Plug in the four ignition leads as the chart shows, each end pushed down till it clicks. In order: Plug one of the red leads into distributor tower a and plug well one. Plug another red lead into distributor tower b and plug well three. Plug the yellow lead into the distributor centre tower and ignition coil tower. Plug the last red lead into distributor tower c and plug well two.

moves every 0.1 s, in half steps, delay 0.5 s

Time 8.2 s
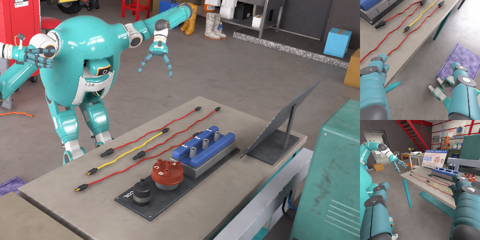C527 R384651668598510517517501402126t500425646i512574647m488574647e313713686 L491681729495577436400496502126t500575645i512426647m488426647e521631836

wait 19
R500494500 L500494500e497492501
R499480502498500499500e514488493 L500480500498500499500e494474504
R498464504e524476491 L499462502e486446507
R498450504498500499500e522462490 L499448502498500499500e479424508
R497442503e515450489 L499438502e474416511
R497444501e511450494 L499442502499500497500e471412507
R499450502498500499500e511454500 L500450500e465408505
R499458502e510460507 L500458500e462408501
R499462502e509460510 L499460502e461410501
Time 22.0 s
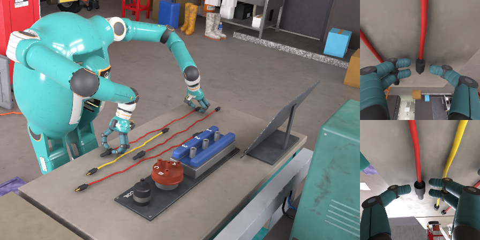C527 R454726616475591468578500437032t500475630i512524631m488524631e436638577 L547727732526591532422500562033t500526630i512476630m488476630e499648776

Rt500504500i500497501m500496500 Lt500495500i500503502m500504500
R498500499t500505500i500496501m500495500 L498502499i500504501m500505500
R499500497t500505500m500495500 L496500498t500495500i500504501
R499502497500500500500t500503500i500496501m500495500 Lt500497500i500504501m500505500
Rt500502500i500496501m500495500 L499502502500500500500t500498500i500504501m500505500
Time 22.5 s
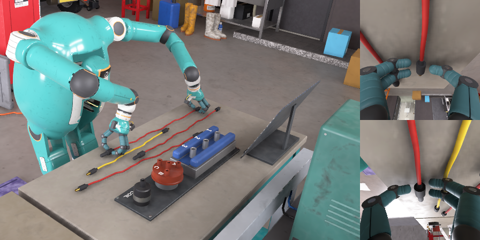C527 R454727616475592468578500437032t500475630i512524630m488524631e436639578 L547728732525592531422500562033t500526630i512476629m488476630e499649776

R498504499t500502500i500496501m500495500 L499504502t500498500i500504501m500505500
R498506499t500503500i500496501m500495500 L499504502t500497500i500504501m500505500
Rt500498500i500496501m500500499 Lt500496500i500504501m500505500
Ri500496501m500501500 Lt500496500i500504501m500505500
Ri500496501 Lt500501499i500499501m500505500
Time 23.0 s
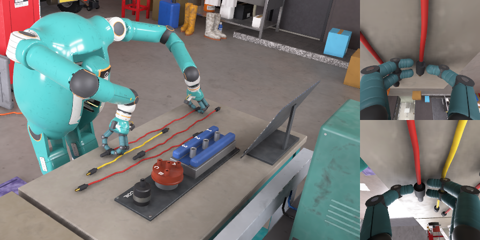C527 R454727616475592469578499437022t500480630i512520630m488518631e436639577 L547728732525592531422500562022t500520630i512481630m488481630e499649776

Ri500496500 Lt500498498i500501500m500502499
Ri500496501 L499504502t500492495i500505498m500506496
Ri500496501 Lt500486491i500510495m500509493
Rt500505498i500499500m500497499 Lt500486492i500510495m500511493
Rt500511495i500494497m500492496 Lt500485492i500511496m500513493
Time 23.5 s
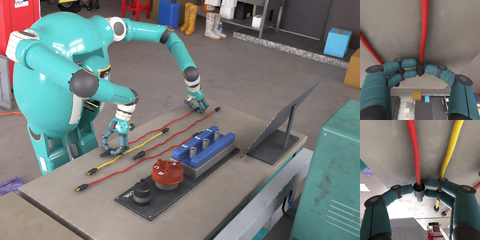C527 R454727616476592468578499437020t500479630i512516630m488516631e435639577 L547728732525592531422501562014t500517630i512486630m488487631e499649776

Rt500516492i500490495m500488494 Lm500513493
Rt500515492i500489495m500488494
Rm500487493
Rt500514492i500490496
R497504501
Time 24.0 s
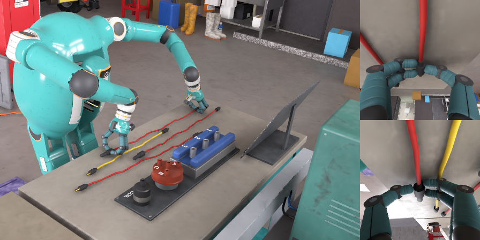C527 R454727616476592468578499437018t500480629i512514630m488515631e435639577 L547728732525592531422500562012t500516629i512487628m488487630e499649776

Rm500486493
hold
R497500501 L500500500
R500482504503502499500 L497484497497500501500
R507456509505504493500e498466490 L492464492496498500500
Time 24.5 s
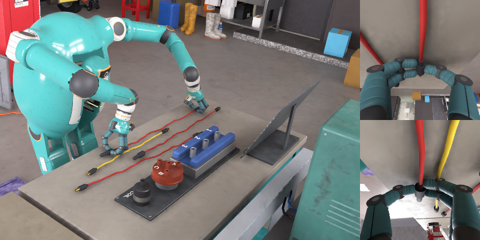C527 R454727616476592468578499437013t500483629i512512629m488515630e435639577 L547728732525592531422501562012t500516629i512487629m488487631e499649776

R517424516507504488500t500514492m500486494 L490438487491496501500t500489493i500508496m500511493
R528404521510506482500t500511494i500493497m500489495 L487422484488494502500t500490494i500507497m500511494
R550408521513512475500t500512494m500488495 L494414478481490503500
R570422519515514470500t500511494 L501420477474486504500
R585438519519514467500 L512432477469484506500
R595446517520516463500 L518444477466482507500
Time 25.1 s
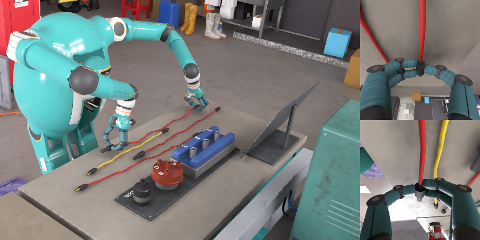C527 R455721617479593471576497436013t500483629i512511629m488515631e435636576 L546723731525592529421502562012t500516630i512487630m488487631e499646777

R598454516521516461500t500512493i500492496e493486495 L522452479465482507500
R600458515519516460500 L527456479463482504500
R602464515519518460500t500513493i500491496m500487494 L526462481463482504500
R601468517519518460500t500512493i500492496m500488494 L526468481465482505500
R601472517520516458500t500514492i500491495m500486493 L526472481465482505500
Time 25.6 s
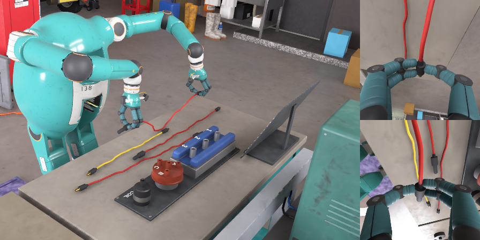C527 R473699623502599486567488426013t500483630i512511630m488515631e432623572 L546702725520598510415512551012t500516630i512487630m488487631e497631781

R603476518521516457500t500515490i500490494m500485492 L527476479463482504500
R605482519523516457500t500516490i500489494 L524480480463482504500
R608486518523518457500e516540520 L524484480465482505500
R608490518521518457500e521546527 L524490480465482505500e495510507
R607494520521518457500e523556534 L524496480463482504500e495516507
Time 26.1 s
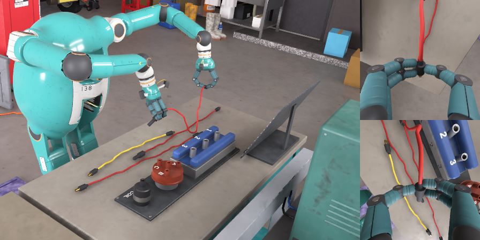C527 R501688628537593501548482414013t500483630i512511630m488515631e432622572 L553691718516597481407522530012t500516630i512487630m488487631e493622784

R607502520521516457500 L524500480463482504500
R610502519521516457500 L524498480463482504500
R607520515518516462500 L524502480465482505500t500491495i500508496m500511493
R601532513515514465500 L523502482465482505500
R579532510510510476500 L518500484472486503500
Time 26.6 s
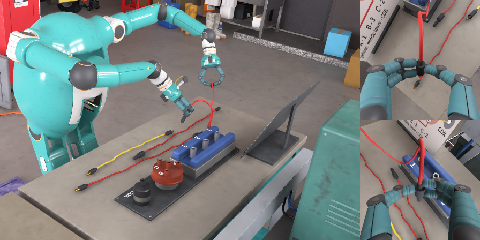C527 R531683634570571509526486405013t500483630i512511630m488515631e436632577 L560686712518586453403523505012t500516630i512487630m488487631e491622785

R551526507506506487500e514538565 L513500490481490503500
R527512503e508520538 L505500493491496501500
Re501510513
R500502500t500515491i500490495m500486493
Rt500512493i500493496m500488494
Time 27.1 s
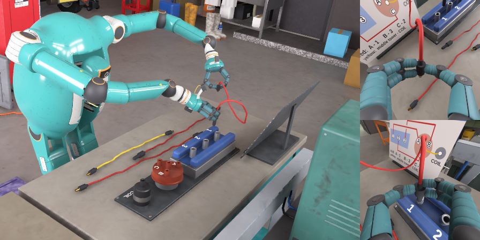C527 R560686637590543508510497401012t500483630i512511630m488515631e442652594 L566686707525568431403517482012t500516630i512487630m488488631e490632788

L500500500
hold
R499500502
hold
hold
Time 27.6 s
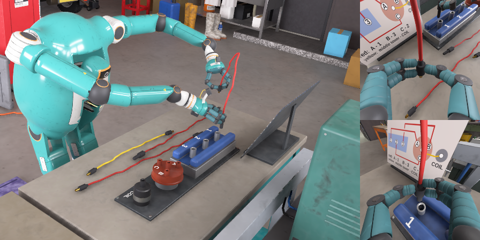C527 R565688638592539507508498400013t500483630i512511630m488515631e444656602 L567686705527564428404516479012t500516630i512487630m488488631e489637788

hold
hold
hold
R498502499498500499500
R490510498491500501500
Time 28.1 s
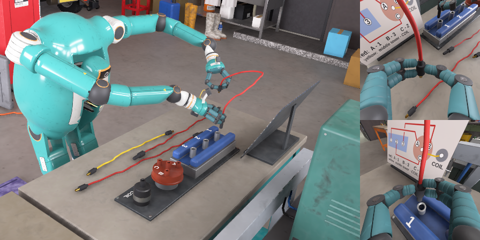C527 R565688638592539507508498400013t500483630i512511630m488515631e444657603 L567685705526564428404516479012t500516630i512487630m488488631e489637788

R482518497487500501500
R486518496490500502500
R494516499
R499512502
R499514502
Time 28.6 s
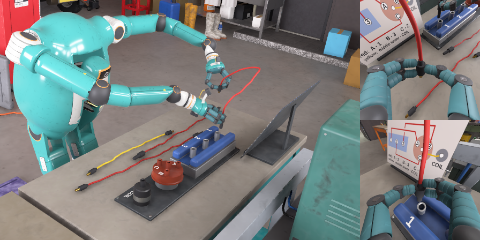C527 R565689638592539506508497400013t500483630i512511630m488515631e444657602 L567685705526564428404516479012t500516630i512487630m488488631e489637788

R500514500
R500514500
R500508500
hold
R500500500
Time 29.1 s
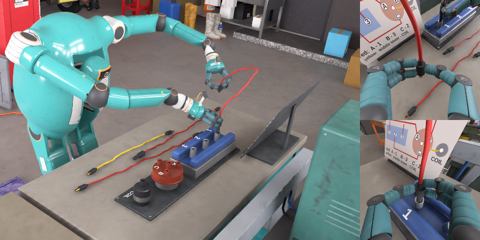C527 R562693638591540504508491401013t500483630i512511630m488515631e443659601 L567686705526564428404516479012t500516630i512487630m488488631e489637788

hold
R500502500
R500508500
R500516500
R500522500
R500528500500500500500t500513492i500491495m500487493
R500526500t500515491i500490495m500485493
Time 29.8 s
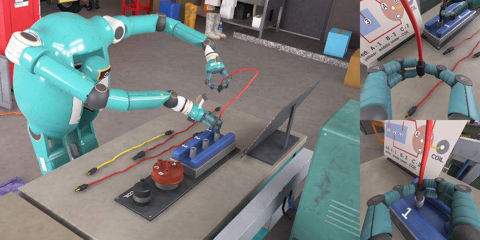C527 R562695638591540504508491401013t500483630i512511630m488515631e443661602 L567685705526564428404516479012t500516630i512487630m488488631e489637788

R498532499t500516490i500489494m500484492e494524515
R500534500
R500532500
hold
hold
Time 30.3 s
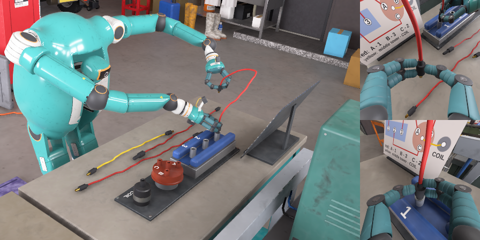C527 R563698638592539504508491401013t500484630i512511630m488515631e442663604 L567685705526564428404516479012t500516630i512487630m488488631e489637788

hold
hold
R500514500
R500504500
R500500500
